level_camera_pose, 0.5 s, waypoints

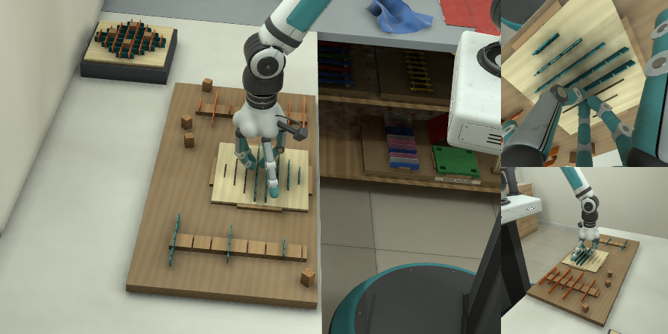R 88 1002 1264, 2 100 0, -100 2 4, 7, tips 0 -11 147, 112 -36 130, 7 9 147, -7 10 147, -111 -36 131. Camera 1068, 5 63 78, 100 -7 0
R522750566502600500400502504007t500500500i500500500m500500500r500500500l500500500

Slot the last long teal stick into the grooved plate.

R511744551501600501400501504007l499499498
